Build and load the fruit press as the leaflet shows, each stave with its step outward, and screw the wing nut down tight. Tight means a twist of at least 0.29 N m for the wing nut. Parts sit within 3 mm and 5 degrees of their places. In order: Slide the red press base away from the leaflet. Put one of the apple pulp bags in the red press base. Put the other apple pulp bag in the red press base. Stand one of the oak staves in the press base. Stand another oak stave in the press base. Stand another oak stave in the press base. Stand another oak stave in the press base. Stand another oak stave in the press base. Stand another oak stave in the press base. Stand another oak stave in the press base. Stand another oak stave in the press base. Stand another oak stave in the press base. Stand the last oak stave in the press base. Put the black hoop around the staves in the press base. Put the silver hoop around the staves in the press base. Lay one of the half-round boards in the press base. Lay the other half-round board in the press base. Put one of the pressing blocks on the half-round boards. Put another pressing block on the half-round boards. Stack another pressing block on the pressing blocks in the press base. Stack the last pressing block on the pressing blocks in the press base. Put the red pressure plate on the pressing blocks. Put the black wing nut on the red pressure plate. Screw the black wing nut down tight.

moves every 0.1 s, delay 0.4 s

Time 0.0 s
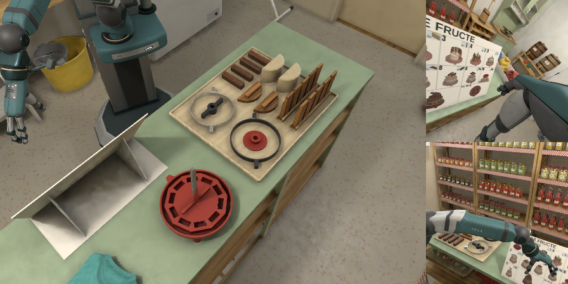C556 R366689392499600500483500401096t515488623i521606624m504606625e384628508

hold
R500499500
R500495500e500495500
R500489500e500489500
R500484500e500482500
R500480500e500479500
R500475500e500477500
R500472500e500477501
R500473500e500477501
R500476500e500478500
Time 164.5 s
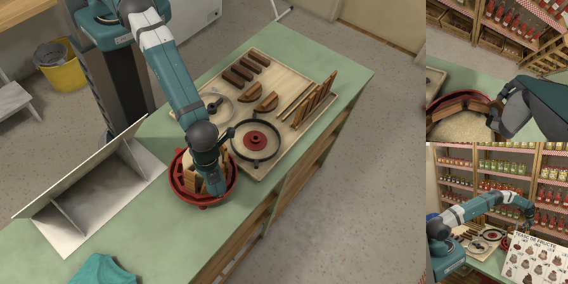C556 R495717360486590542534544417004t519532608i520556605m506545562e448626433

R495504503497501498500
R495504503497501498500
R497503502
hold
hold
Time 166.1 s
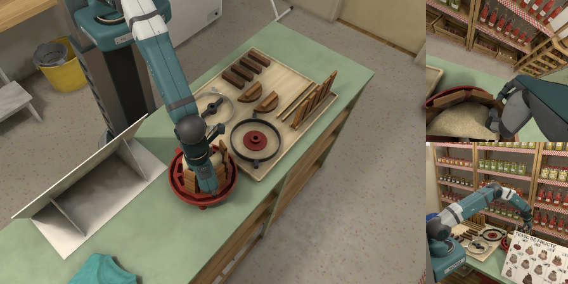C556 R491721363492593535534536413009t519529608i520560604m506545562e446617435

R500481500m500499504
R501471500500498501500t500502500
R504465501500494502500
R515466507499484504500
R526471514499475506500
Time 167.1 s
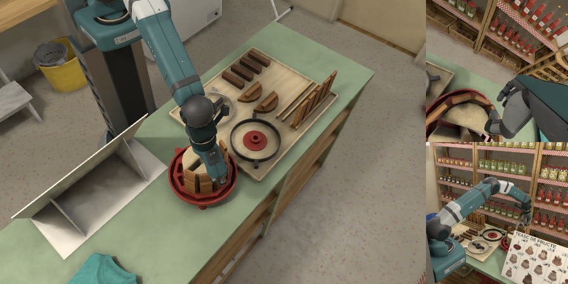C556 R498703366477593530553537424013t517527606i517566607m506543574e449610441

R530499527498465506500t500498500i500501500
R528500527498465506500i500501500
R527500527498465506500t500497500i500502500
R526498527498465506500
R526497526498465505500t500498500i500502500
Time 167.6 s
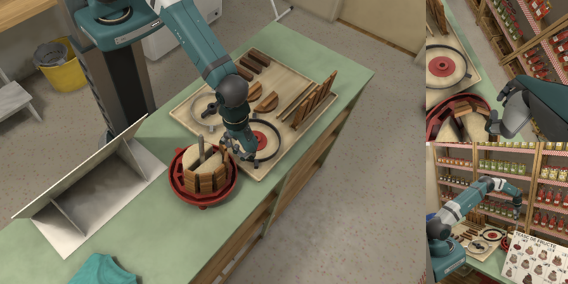C556 R513700379455589504584544467013t517527606i517567608m506543574e458611447

R527497527498465505500
R527499528498465505500t499498500i499502500
R527499528498465505500
R527498527498465504500t499498500i499502500
R528498526498465504500t500498500
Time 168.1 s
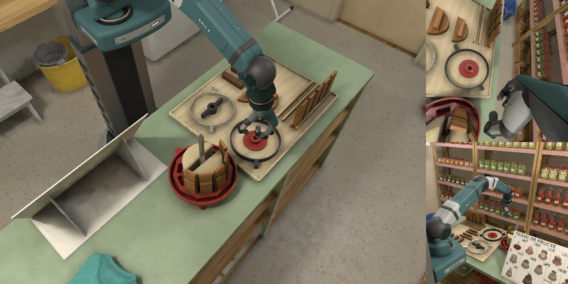C556 R526699391454584470583552519018t517524606i517570608m506543574e465612454

R527499526498465504500t500498500i500502500
R526500526498464504500
R523500526498464504500t500498500i500502500
R523499525498465504500
R524498525498465504500
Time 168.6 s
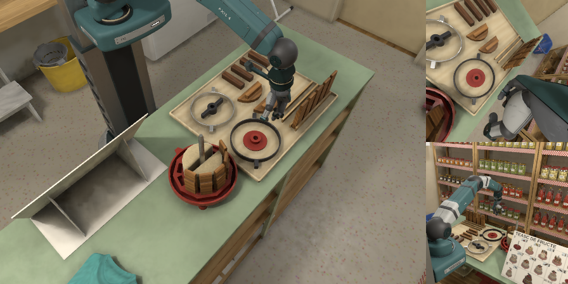C556 R541698404476579444552560561022t516521606i517572608m506543574e472614462

R525499525498465504500
R526501525499464503500
R526502525499464503500
R526503525499464503500
R526507525499465503500
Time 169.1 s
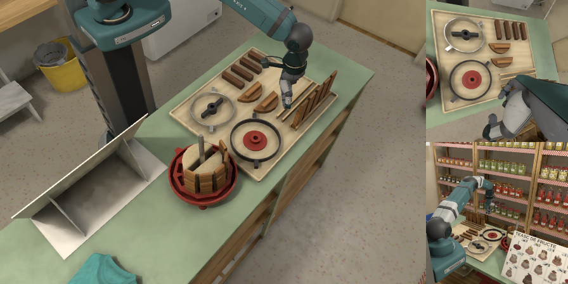C556 R555698417510576436502564577025t516519606i516574608m506543574e478617468

R527513525499467502500
R521523517499475502500
R513529509500483501500
R506528503
R503520500
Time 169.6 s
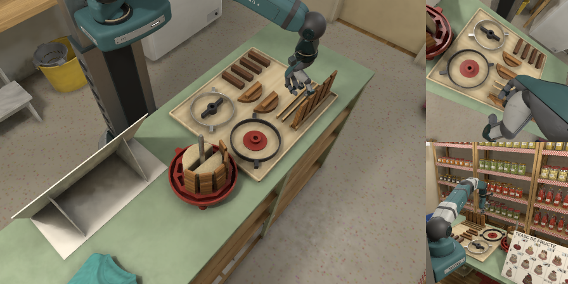C556 R570700430542577452453564561025t516519606i516574608m506543574e484627474

R500511500
R500504500500500500500
R500500500
hold
hold
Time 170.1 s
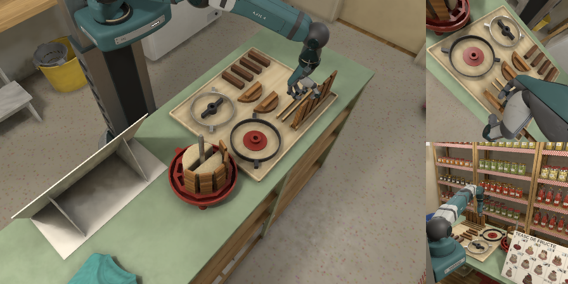C556 R575712434550577461440563549025t516519606i516574608m506543574e487638474

R499505500
R498512500
R498520500
R499524501
R498524501
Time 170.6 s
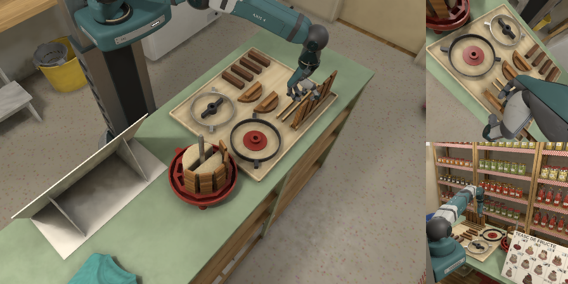C556 R575713434550577461440563549025t516519606i516574608m506543574e487638474

R498520501t500504500i500496500
R498514501t500502500i500497499m500500499
R499509501t500503500i500497500m500501500
R499504500t500500499i500499499
Rt500502500i500499500m500500501
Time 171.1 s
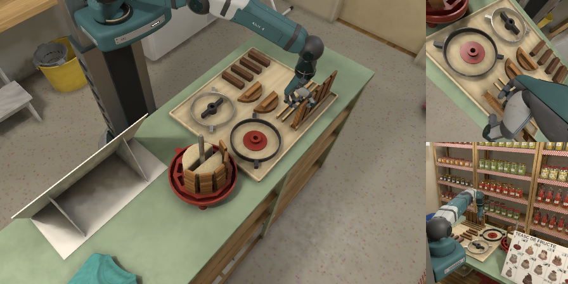C556 R574724435550577461440563549024t516520606i516574608m506543574e487643474

R500500500t500501500i500498500m500499500
Rt500503500i500497500
Rt500501500i500499500
R500501500t501503499i501497499m500500498
Rt501500500i500499500m500501500
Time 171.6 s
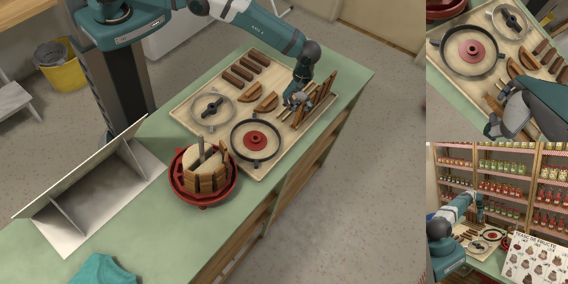C556 R574726435550577461440563549019t516523606i517570607m506544574e488644474

Rt500502500i500497500m500500499
Rt500500501i500500501m500500501
Rt500503499i500497499m500500499
Rt501504500i500500501m500500501
Rt500501500
Rt500501500i500498500
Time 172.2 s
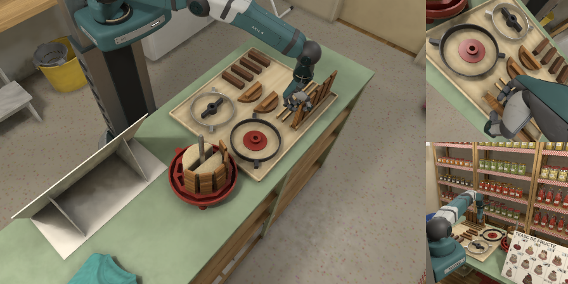C556 R574727435550577461440563549015t517526606i517567607m506543573e488644474

Rt500503499i501495498m500500497
Rt500504498
R499500499t501505498i501494498m500500497
R495499495500501500500m500500497
R491499490500502500500m500500497
R490497491i501496499m500500497
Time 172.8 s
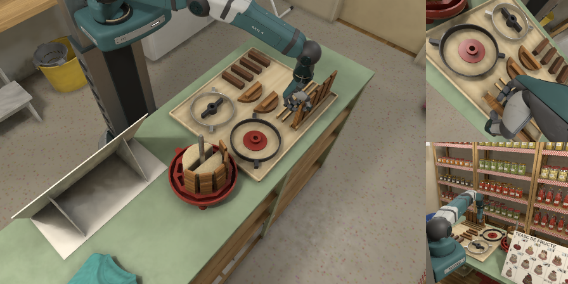C556 R574727435550578461440563549013t517527606i518566607m506543572e488644474

R490496495t499505498m500500497
R492493500501500502500
R493492503502500505500m500500497
R493492504503499507500i501495499
R492492503503499508500t500504499m500501498
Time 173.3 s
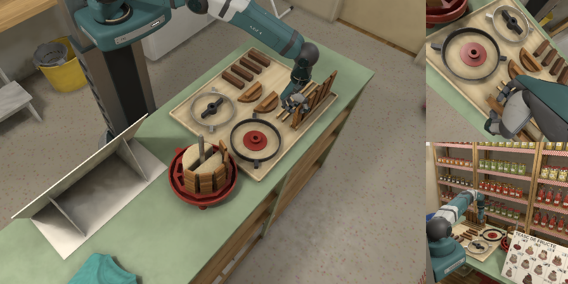C556 R571726432549578460441563550011t518528606i518565607m506543567e486638473

R493489501i500496499m500501498
R493487500t501505499i500496499
R495481499500500499500
R494476499t501505498
R486473497500502500500t500505498
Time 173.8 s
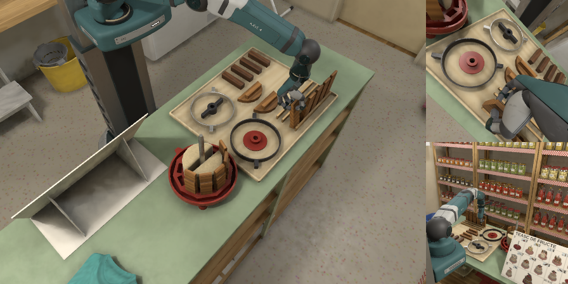C556 R567722433541584464435555552009t517530606i519562607m506544564e486639472

R473473494500504500500
R457475491500506499500
R444479489499508499500
R436483489499509499500
R433486489500510499500
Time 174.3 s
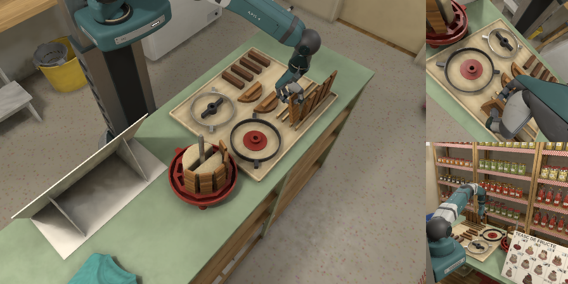C556 R562712433541583463436555553008t518531607i518562607m506545563e482621472

R433488488500511500500
R433490487500512500500
R432492487500513500500
R432493487499514499500
R433495486499515499500
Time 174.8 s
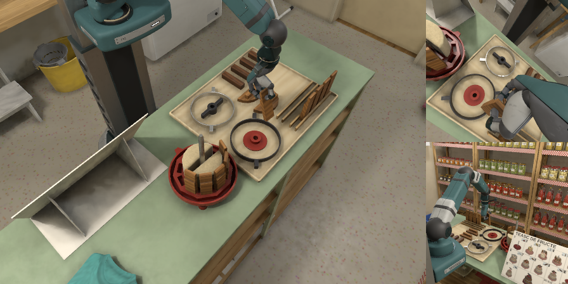C556 R531702427538581456446558561008t518531607i518562607m506545563e463593472

R436498484500515500500
R444504482500514500500
R456510481500513500500
R472518482500510500500
R486522484500507500500
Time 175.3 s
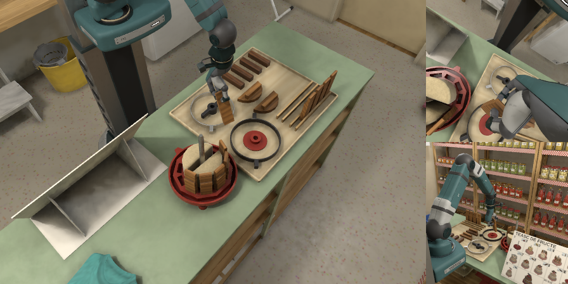C556 R496698419528580446463561571008t518531607i518562607m506545563e444580472

R497522487
R501517490500502500500
R502510495
hold
hold
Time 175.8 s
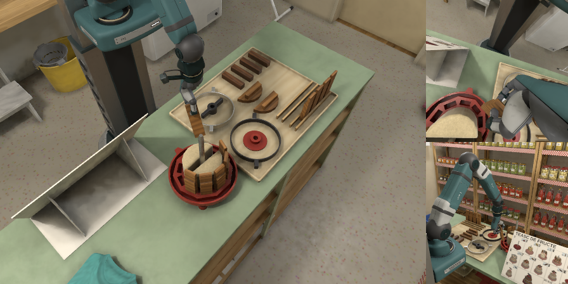C556 R480706410519579442476561576008t518531607i518562607m506545563e442582465

hold
R500504496
R500509491501501501500
R501513487
R502514487501502501500
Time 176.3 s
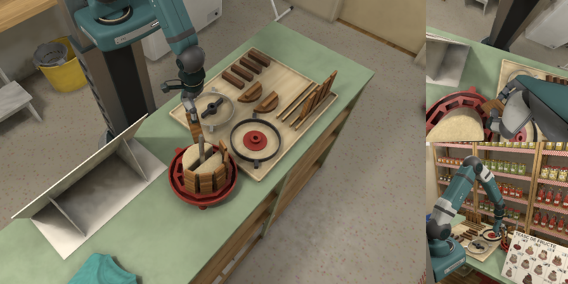C556 R480710409518579442477561576008t518531607i518562607m506545563e443584463

R502512491
R501509497
R500505500
hold
hold
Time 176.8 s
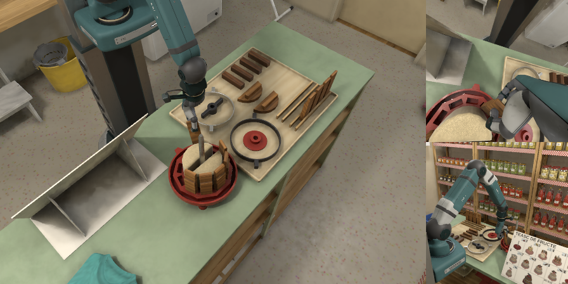C556 R481715403516581443478559578008t518531607i518562607m506545563e446590457

R497500500
R495498501
R495499503
R498500505
hold
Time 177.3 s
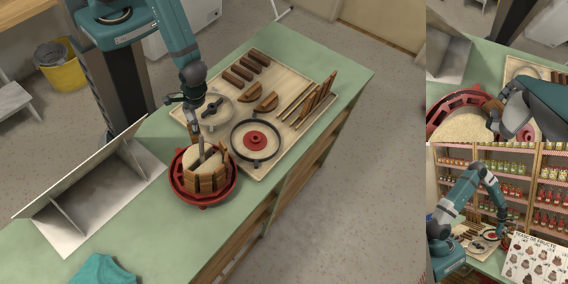C556 R481716403516580443478559577008t518531607i518561607m506545562e446590457

R500500502
R500501501t499505497
R500502500501500501500
R503501497505500504500
R505499494507501506500
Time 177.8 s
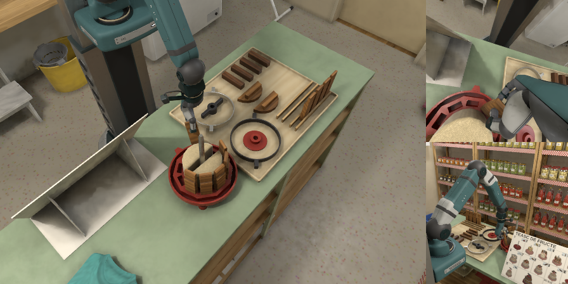C556 R479716405516580443478560577008t518531607i518561607m506545563e445589458

R504499494505501504500
R502499497502501502500
R500499500
hold
R500500499501500500500
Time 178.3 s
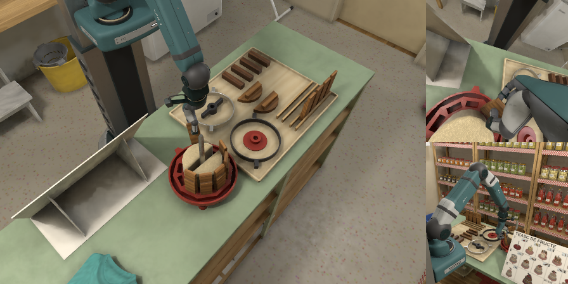C556 R481717403511585448476553581008t518531607i518561607m506545563e448593455

R503500496504500503500
R506502493507500506500
R506505493506500505500
R505508495504500503500
R504507496503501502500
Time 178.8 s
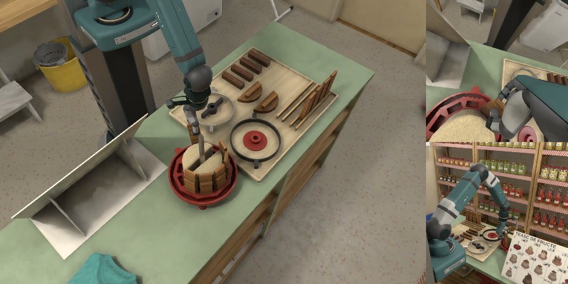C556 R481716403509586450475550583008t518531607i518561607m506545563e448594454

R504507494503501503500
R504507494504501503500
R503506494504500503500
R503505496503500503500
R502505497503500502500
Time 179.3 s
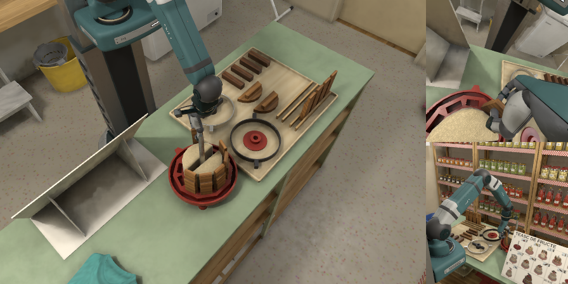C556 R483719400502591458472541587008t518531607i518561607m506545563e452601450

R502505498
hold
hold
R501502498
R501499498t499504498i500497500
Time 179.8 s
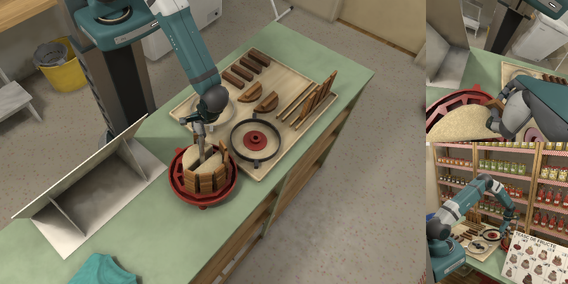C556 R484721399498593463471535589008t518531606i518562607m506545563e454607447

Rt500501499i500499500m500500501
R501500499500501500500t500499500i500501500m500501500
Rt500496501i500503500m500500499
R500500500500500500500
R500500500t500498500m500499500
R500499500t500499499
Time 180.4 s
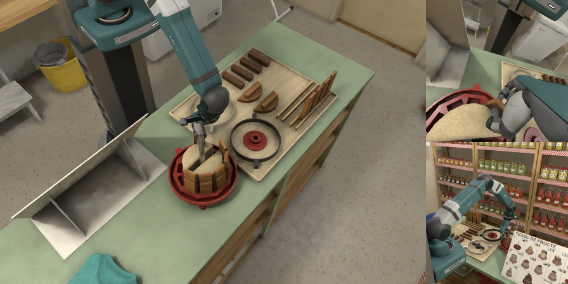C556 R484721398498593463471535589009t518531606i518562607m506546563e454607447

R500493500i500501500m500499505
R500485500m500498507
R499476500m500498508
R498468501m500500506
R496459504i499501501m500501504
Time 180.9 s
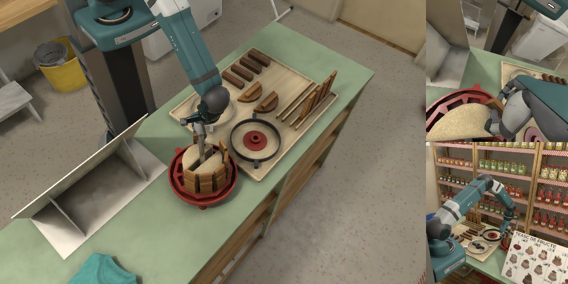C556 R485720398498593463471535589013t518527606i518565607m506545564e454606447

R494451508m500501503
R490445512
R487443516m500500501
R486441519
R487441520
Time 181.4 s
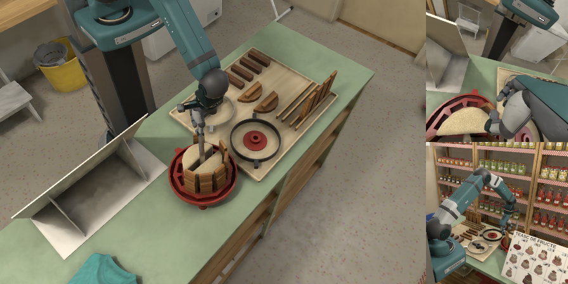C556 R483702400498593463471535589013t518527606i517567608m506544573e449596453

R489447518
R491456515
R493470511
R495481507
R497491503
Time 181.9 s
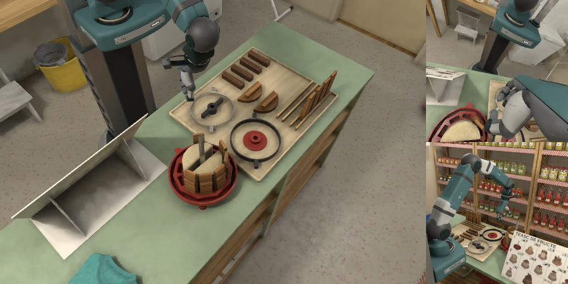C556 R477672409498593462471536589013t518527606i517567608m506544574e438579468

hold
R500500500
R500500500500499500500
hold
hold
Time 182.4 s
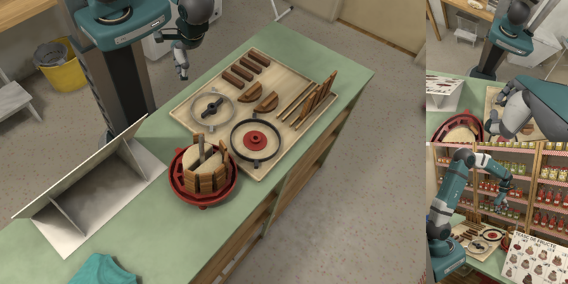C556 R474663412498593463471535589013t518527606i517567608m506544574e434575472

hold
B500500494
B500500483
B500500468
R499500499 B500500456
B500500445
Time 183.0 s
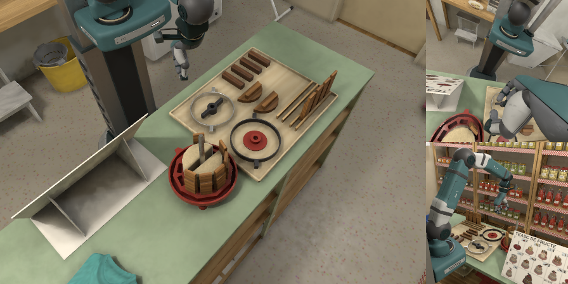C556 R474663412498593463471535589013t518527606i517567608m506544574e434575472

R499500499 B500500436
R499500499500501500500 B500500428
B500500423
B500500419
B500500418
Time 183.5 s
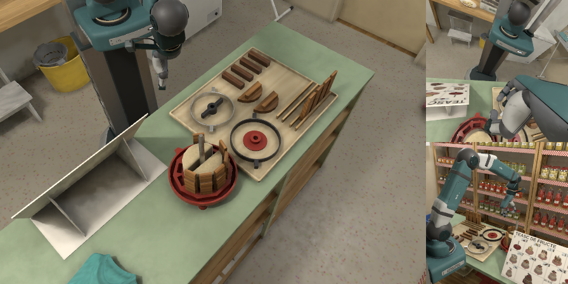C556 R456663401492593464486535593013t518527606i517567608m506544574e426575467

B500500420
B500500424
B500500429
B500500436
B500500446
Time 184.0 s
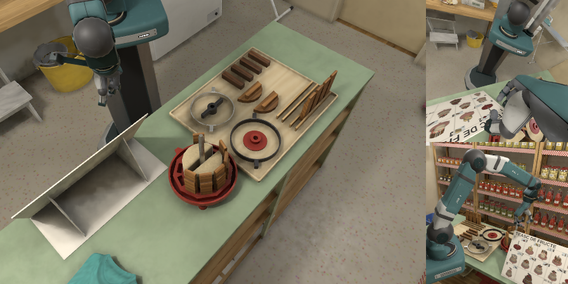C556 R421663389482593467513535593013t518527606i517567608m506544574e411575461

B500500457
B500500470
B500500483
R502500500500499500500 B497500494
B487500500
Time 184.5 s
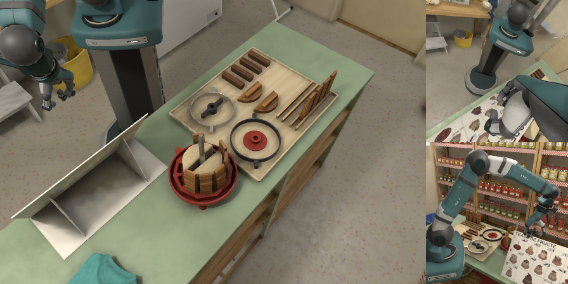C556 R393663387475593472532535588013t518527606i517567608m506544574e399575459

B473500501
B458500500
B447500499
R500499502 B440500499
B439500499
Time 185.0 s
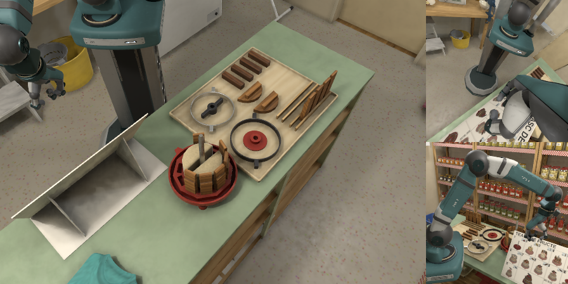C556 R390663392475593473534535587013t518527606i517567608m506544574e398576464

B442500500
B450500500
B461500500
B476500499
B491500501
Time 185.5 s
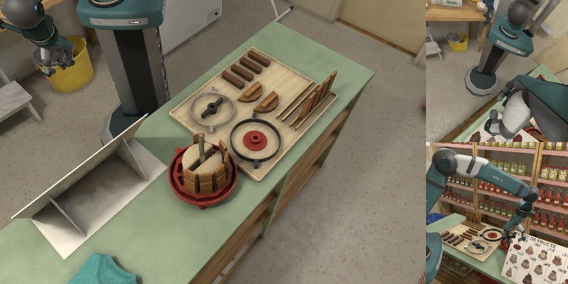C556 R389663422475593473535535587013t518527606i517567608m506544574e397575494

B500500506
B501500515
B500500525
R501499502 B500500534
B500500542
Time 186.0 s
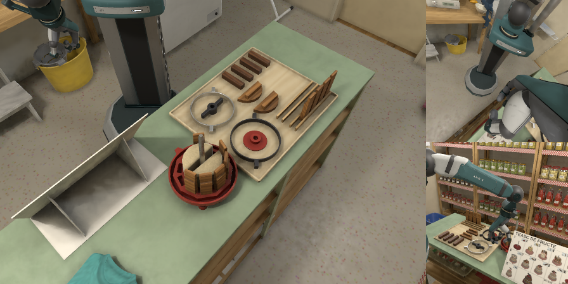C556 R390663433475593473534535587013t518527606i517567608m506544574e397575505

B500500550
R501500500 B500500558
R501499501 B500500565
B500500570
B500500575
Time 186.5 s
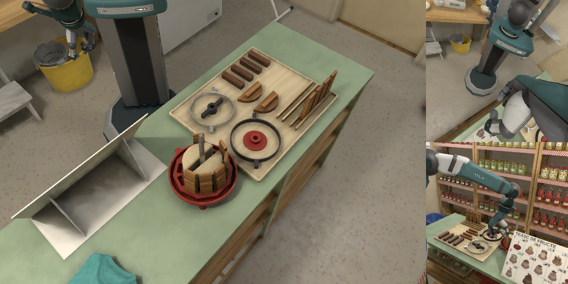C556 R406663433478593470523535591013t518527606i517567608m506544574e404575505

B500500579
B500500583
R501500500 B500500586
B500500587
B500500587
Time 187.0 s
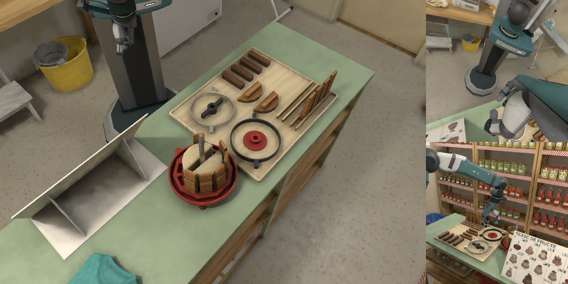C556 R438663439487593465499535594013t518527606i517567608m506544574e418575509

B500500586
B500500585
B500500583
B500500579
R499500500 B500500574
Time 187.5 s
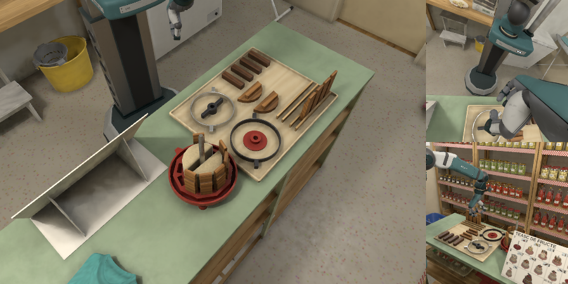C556 R474663457498593463471535589013t518527606i517567608m506544574e434576517

B500500568
B500500562
B500500556
B500500548
R499500499 B500500540
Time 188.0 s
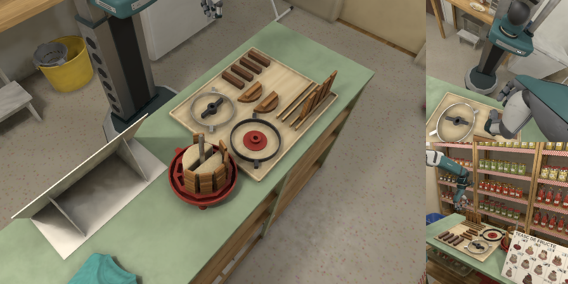C556 R499663482508593463447535578013t518527606i517567608m506544574e444575529

B500500531
B500500522
R500500499 B500500513
R500500498 B503500505
B513500500
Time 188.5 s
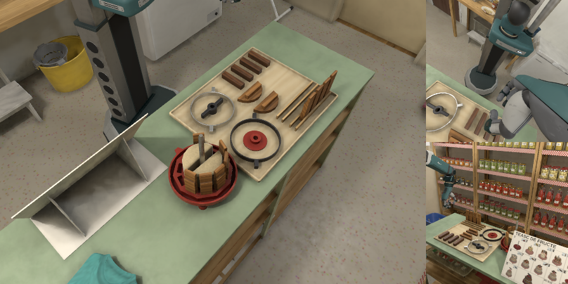C556 R510663500514593465436535568013t518527606i517567608m506544574e449575537

R500500499 B529500499
B544500499
B553500500
B555500500
B550500500
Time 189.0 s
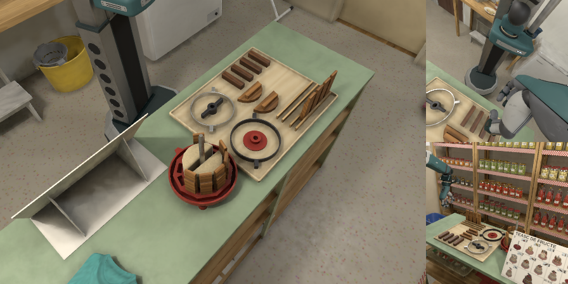C556 R516662500515593466434535566013t518527606i517567608m506544574e454575536

B539500500
B523500500
hold
R497498501
hold
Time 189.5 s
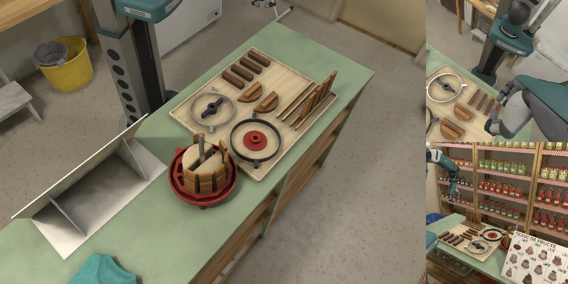C556 R540663490515593466434535567013t518527606i517567608m506544574e477575526

hold
hold
hold
hold
hold
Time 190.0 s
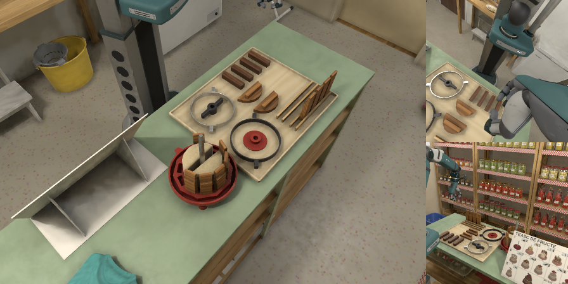C556 R542663489515593466434535566013t518527606i517567608m506544574e479575525

hold
R504504495500500499500
R510509489
R519517479500500497500
R527524471499499496500t499499501i500501500
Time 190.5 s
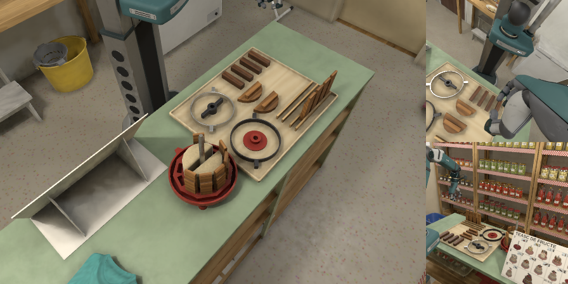C556 R542663489515593466434535566013t518527606i517567608m506544574e479575525

R533529464499499495500
R538533459499499494500t499496500i500504499
R540536455498498494500
R540537453498497494500t499495500i499505500
R538538453498497493500t500497500
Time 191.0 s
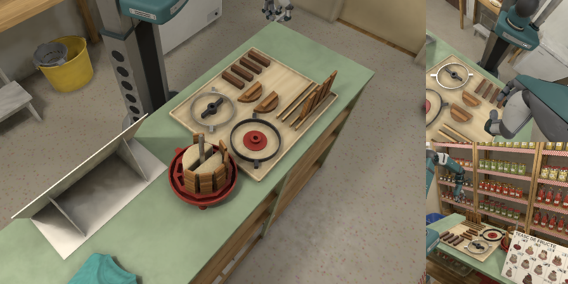C556 R552672478519592466435538566014t517527607i517568608m506544574e489584518

R536539455498497493500t500498500
R534541459498497494500t500499500
R531543466498497495500
R522542477498498496500
R513537488
